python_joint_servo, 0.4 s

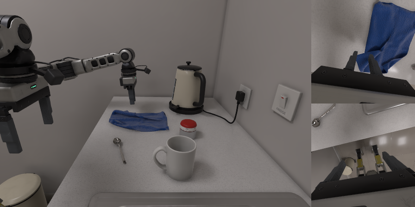R joints 112 14 -81 100 -66 100 -90, 341 9 1061, 0 0 -100, 0 -100 0, 110. L joints 92 58 -76 67 85 -99 7, 521 443 977, 10 -3 -99, -2 -100 3, 34. Torso joints 347. Camera 607 -348 1275, 3 93 -37, 100 -2 2
right.servo_j([1.954, 0.238, -1.413, 1.739, -1.156, 1.739, -1.575])
right.gripper.move(0.110)
left.servo_j([1.604, 1.020, -1.319, 1.162, 1.487, -1.734, 0.116])
left.gripper.move(0.034)
torso.move(0.347)

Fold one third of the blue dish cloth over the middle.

left.servo_j([1.570, 1.078, -1.324, 1.168, 1.523, -1.805, -0.136])
